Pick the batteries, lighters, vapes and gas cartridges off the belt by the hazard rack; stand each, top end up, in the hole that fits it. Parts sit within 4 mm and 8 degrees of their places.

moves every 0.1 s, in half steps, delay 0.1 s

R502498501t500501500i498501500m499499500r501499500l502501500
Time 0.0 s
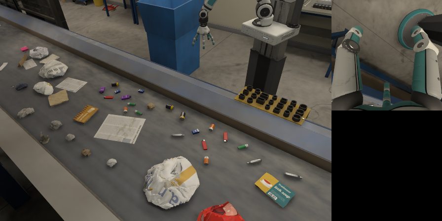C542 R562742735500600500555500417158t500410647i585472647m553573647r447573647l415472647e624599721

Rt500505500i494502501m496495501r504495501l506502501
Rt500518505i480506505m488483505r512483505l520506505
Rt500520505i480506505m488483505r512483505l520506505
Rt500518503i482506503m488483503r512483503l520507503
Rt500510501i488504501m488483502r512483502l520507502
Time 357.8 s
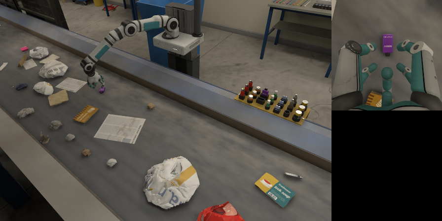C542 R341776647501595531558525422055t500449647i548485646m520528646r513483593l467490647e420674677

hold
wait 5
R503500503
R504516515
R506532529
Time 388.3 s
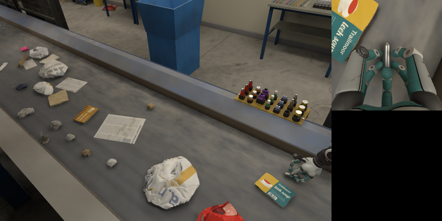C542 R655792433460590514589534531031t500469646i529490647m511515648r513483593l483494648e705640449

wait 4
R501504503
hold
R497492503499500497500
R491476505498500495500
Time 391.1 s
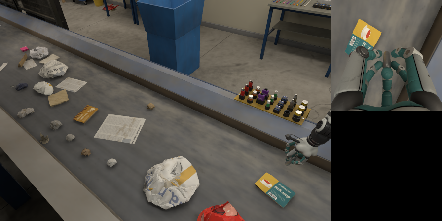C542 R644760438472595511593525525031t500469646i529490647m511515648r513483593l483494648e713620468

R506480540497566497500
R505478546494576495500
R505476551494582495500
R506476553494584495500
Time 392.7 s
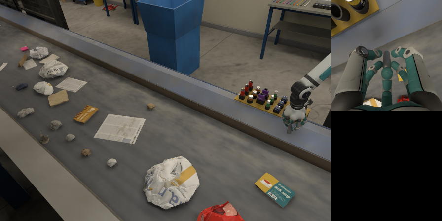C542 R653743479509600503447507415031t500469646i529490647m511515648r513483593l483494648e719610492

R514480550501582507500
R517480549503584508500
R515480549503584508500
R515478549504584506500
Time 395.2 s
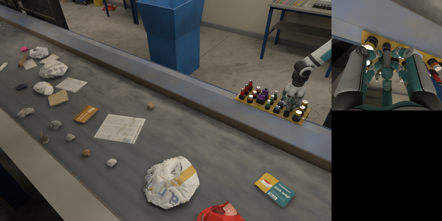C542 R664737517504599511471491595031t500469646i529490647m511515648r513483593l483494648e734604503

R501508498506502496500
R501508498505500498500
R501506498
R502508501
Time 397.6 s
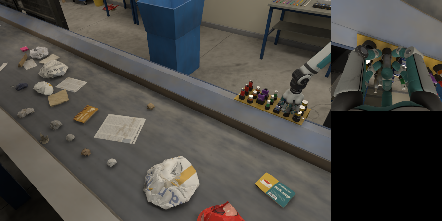C542 R664747516505599514472488595035t500467647i531490647m514518648r513483593l478492648e726607503

Rm501503499l497500499
hold
hold
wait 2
R502478501
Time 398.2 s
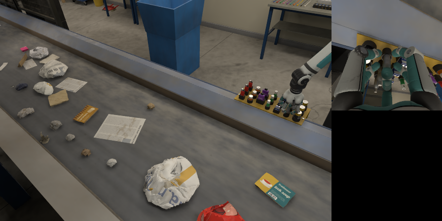C542 R664747516505599514472488595038t500467646i531490647m515522647r513483593l475492647e726607503

R502454501
R500432500
R496420498
R483418494498500499500
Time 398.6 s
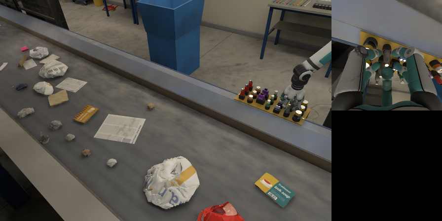C542 R664741516505599514472488595038t500467646i531490647m515522647r513483593l475492647e733604502

R466422489496500500500
R445422481493500501500
R434422477492500503500
R434430477492500503500
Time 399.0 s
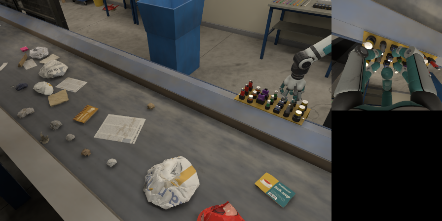C542 R657721514504599511472491595038t500467646i531490647m515522647r513483593l475492647e739603501

R446440480493500501500
R460456486495500502500
R476470491
R489486495
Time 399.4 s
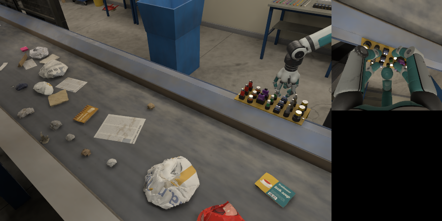C542 R646709509503600507472494596038t500467646i531490647m515522647r513483593l475492647e736604501

hold
hold
hold
Rt500477500i513495501m506508499l491497499
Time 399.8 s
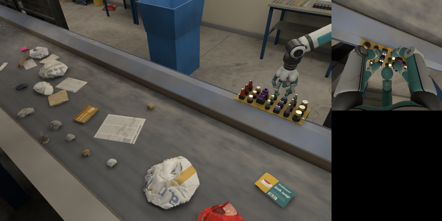C542 R643706508502600506472495596038t500467646i531490647m515522647r513483593l475492647e735604501

Rm507508500l490497500
Rt500479500i513495501m507509501l489496501
Ri513496500m508511501l487496501
Rt500496500i513496499m508511500l487496500
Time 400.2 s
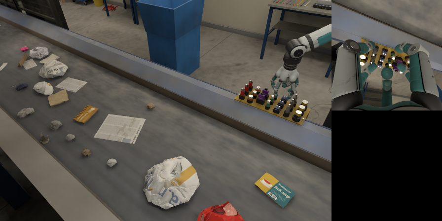C542 R643706508502600506472495596061t500443647i545485648m522530647r513483593l464489647e735604501

Rm508511500l487496500
Rm508511499l487496499
Rm506509499l489496499
hold
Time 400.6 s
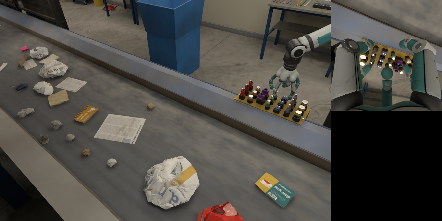C542 R643706508502600506472495596074t500441647i556482647m532544647r513483593l449484647e735604501

hold
Rm501501500
hold
hold
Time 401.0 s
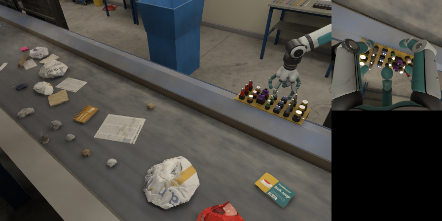C542 R643706508502600506472495596077t500441647i556482647m534548647r513483593l443482647e735604501

hold
hold
hold
hold
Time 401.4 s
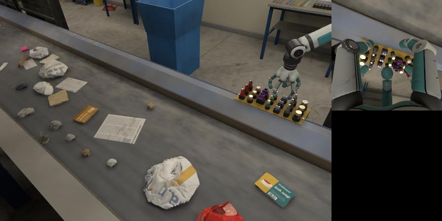C542 R643706508502600506472495596077t500441647i556482647m535548647r513483593l443482647e735604501

done
